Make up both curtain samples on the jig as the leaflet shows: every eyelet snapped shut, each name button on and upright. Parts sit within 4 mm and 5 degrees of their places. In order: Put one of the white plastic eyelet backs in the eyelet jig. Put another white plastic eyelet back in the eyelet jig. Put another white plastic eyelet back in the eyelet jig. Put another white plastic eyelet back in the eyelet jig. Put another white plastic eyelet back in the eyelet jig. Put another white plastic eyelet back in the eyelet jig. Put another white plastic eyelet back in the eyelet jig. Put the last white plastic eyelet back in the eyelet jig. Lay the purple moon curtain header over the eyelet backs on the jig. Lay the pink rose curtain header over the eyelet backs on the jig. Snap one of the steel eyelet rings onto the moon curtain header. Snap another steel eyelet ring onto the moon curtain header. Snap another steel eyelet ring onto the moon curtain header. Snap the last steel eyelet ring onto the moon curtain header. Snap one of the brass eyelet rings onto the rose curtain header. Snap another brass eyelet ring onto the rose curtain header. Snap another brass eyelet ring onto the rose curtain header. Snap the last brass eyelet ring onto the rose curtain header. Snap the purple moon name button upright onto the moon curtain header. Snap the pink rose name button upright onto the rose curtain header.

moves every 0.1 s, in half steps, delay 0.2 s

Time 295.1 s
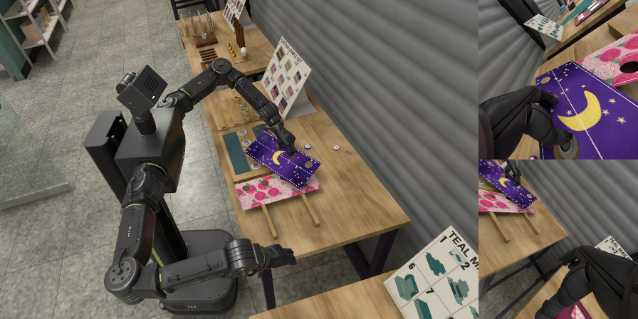C545 R499720359499600501585500553081t513490603i518589604m503589605r489590602l476588586e407688339 L523754511501600498433502574033t513484605i520435605m505440604r492464547l482465543e459683577

L488506593500534500500
L486506594500534500500
L486506594500534500500
L488506593500534500500
L491506585500532500500
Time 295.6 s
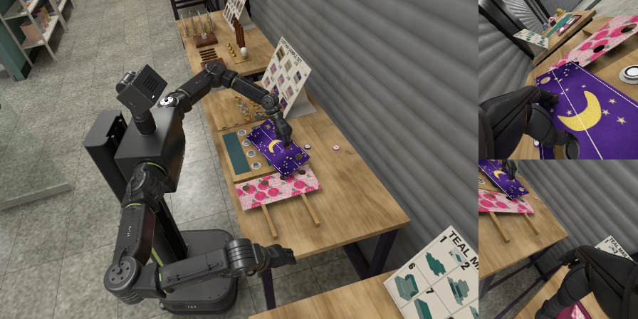C545 R499720359499600500585500553081t513490603i518589604m503589605r489590602l476588586e407687339 L521756530501600498452502588033t513484605i520435605m505440604r492464547l482465543e450690585

L492506573500526500500
L493504557500520500500
L494504541500516500500
L494508525
L495516513
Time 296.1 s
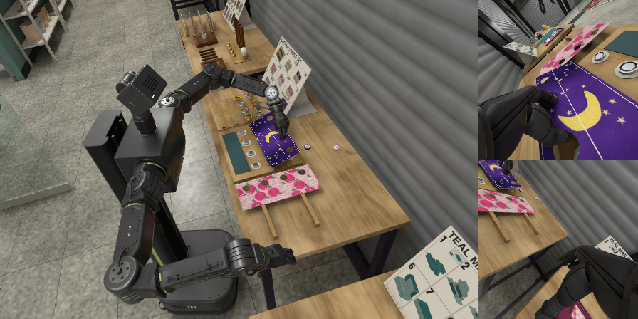C545 R499720359499600500585500553081t513490603i518589604m503589605r489590602l476588586e407687339 L520757545500600497470503595033t513484605i520435605m505440604r492464547l482465543e446693587

L496518506
L496514502
L497508499
hold
hold
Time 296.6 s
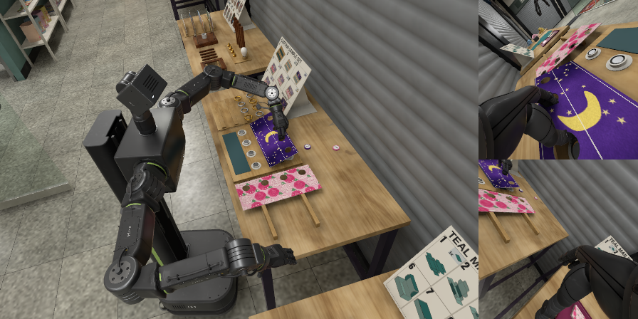C545 R499720359499600500585500553081t513490603i518589604m503589605r489590602l476588586e407687339 L519760548500600497473503596033t513484605i520435605m505440604r492464547l482465543e446695587

Lt500493499
hold
hold
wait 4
L497502499e505494497
L495506498
